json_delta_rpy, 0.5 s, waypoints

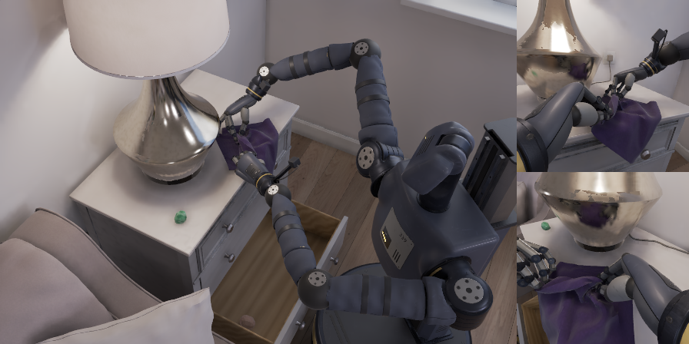R 393 -554 762, 12 54 -84, 98 -21 1, 0, tips 19 44 123, 26 53 127, 5 44 123, -13 114 119, -25 66 110. L 378 -433 782, -24 -76 -60, -67 58 -47, 0, tips 14 -42 126, 25 -48 125, 6 -52 128, -13 -73 122, -22 -42 51. Camera 692 661 2007, -19 -63 -75, -96 28 1

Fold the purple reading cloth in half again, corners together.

{"right": {"position": {"x": -14.5, "y": -3.5, "z": 1.7}, "rotation": {"roll": 2.7, "pitch": 2.1, "yaw": 7.0}, "thumb": {"thumb_x": 1.1, "thumb_y": 28.2, "thumb_z": -15.4}, "index": {"index_x": -7.8, "index_y": -20.3, "index_z": -9.0}, "middle": {"middle_x": -0.9, "middle_y": -10.0, "middle_z": -6.6}, "ring": {"ring_x": 1.6, "ring_y": 1.9, "ring_z": 0.1}, "little": {"little_x": -2.2, "little_y": -7.3, "little_z": -1.6}}, "left": {"position": {"x": 0.7, "y": -1.2, "z": -1.1}, "rotation": {"roll": 0.1, "pitch": 0.0, "yaw": 0.0}, "thumb": {"thumb_x": 6.2, "thumb_y": -38.5, "thumb_z": -19.2}, "index": {"index_x": -7.5, "index_y": 16.5, "index_z": -8.6}, "middle": {"middle_x": -2.4, "middle_y": 22.1, "middle_z": -13.6}, "ring": {"ring_x": 0.0, "ring_y": 0.2, "ring_z": -0.5}, "little": {"little_x": 0.3, "little_y": 0.8, "little_z": 0.2}}}
